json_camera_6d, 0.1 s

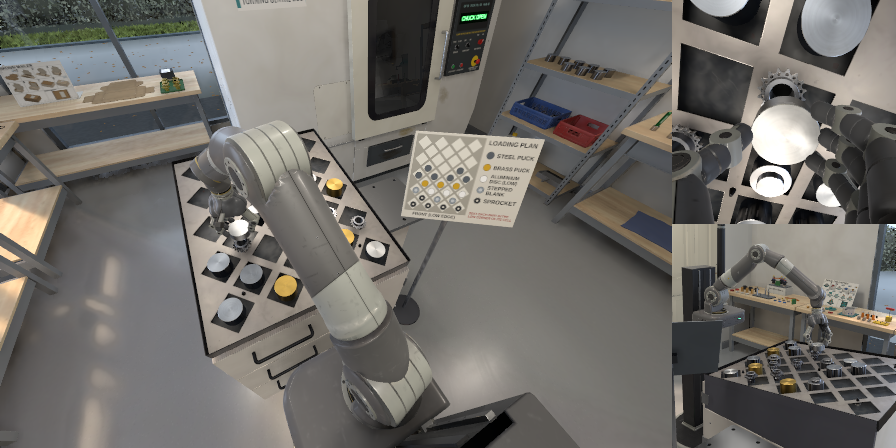R -353 9 894, -6 58 81, -100 -9 -1, 68, tips 0 -45 176, 30 35 178, 0 46 179, -30 36 178. Base. Head -27 48. Camera 798, 0 -67 -74
{"arm": {"position": [-0.353, 0.009, 0.894], "rotation": [-0.061, 0.809, -0.585, -0.996, -0.086, -0.014], "gripper": 0.068, "thumb": [0.000, -0.045, 0.176], "index": [0.030, 0.035, 0.178], "middle": [0.000, 0.046, 0.179], "ring": [-0.030, 0.036, 0.178]}, "base": [0.000, 0.000, 0.000], "head": [-0.472, 0.834]}

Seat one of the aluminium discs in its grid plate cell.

{"arm": {"position": [-0.305, 0.024, 0.885], "rotation": [-0.061, 0.806, -0.589, -0.997, -0.082, -0.008], "gripper": 0.053, "thumb": [0.000, -0.016, 0.169], "index": [0.030, 0.023, 0.175], "middle": [0.000, 0.022, 0.174], "ring": [-0.030, 0.024, 0.175]}, "base": [0.000, 0.000, 0.000], "head": [-0.471, 0.833]}
